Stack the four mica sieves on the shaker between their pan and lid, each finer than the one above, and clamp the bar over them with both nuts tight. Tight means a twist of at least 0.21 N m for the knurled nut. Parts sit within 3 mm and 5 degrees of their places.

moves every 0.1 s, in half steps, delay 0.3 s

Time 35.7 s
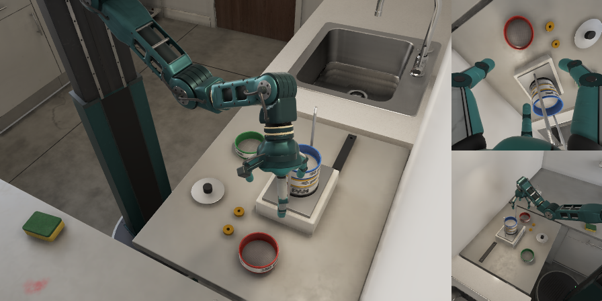C545 R516680393500600505494495600121t500431652i560534653m441534652e469644449

R471602474494488497500
R476590483494490497500
R482572487494492499500
R491540495
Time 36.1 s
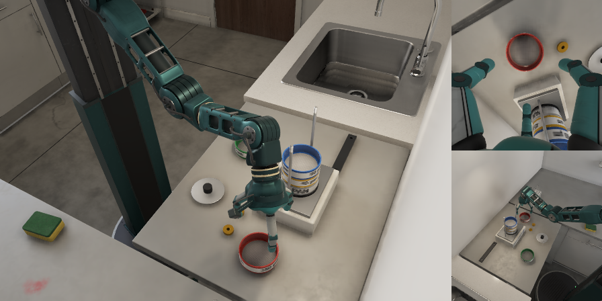C545 R509702385499600503486497599121t500431652i560534653m441534652e461650448

R496514497498498500500
hold
hold
R500516502
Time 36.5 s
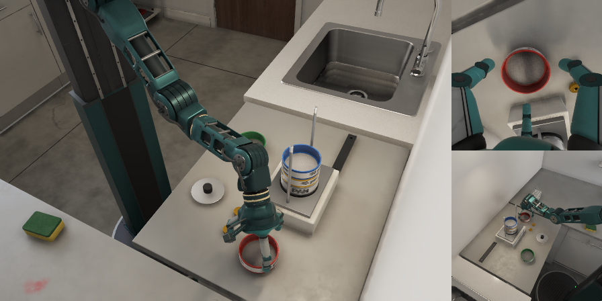C545 R505717382499600500480500598121t500431652i560534653m441534652e458653448

R500534502t500501500i499499500m501500500
R500540502
R502534500t500504500i498499500m502499500
R500526498t500502500m502499500
